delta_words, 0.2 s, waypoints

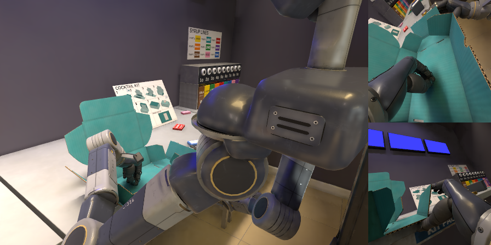R 43 459 892, -92 2 40, 25 -74 62, 96, tips 15 -12 123, 21 106 124, 4 106 125, -13 106 121, -28 103 103. L -161 471 722, 3 100 6, -37 7 -93, 0, tips 15 -48 122, 22 -52 125, 6 -49 124, -13 -51 122, -27 -53 109. Base. Camera 1368, 1 31 95, 100 -4 0

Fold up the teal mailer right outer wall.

R left 2 up 8 away 2 tipaway 0t500500500i500500500m500500500r500500500l500501500 L left 2 down 11 tipnear 1t505472483i497518491m499508496r500500500l499499500 B500500500
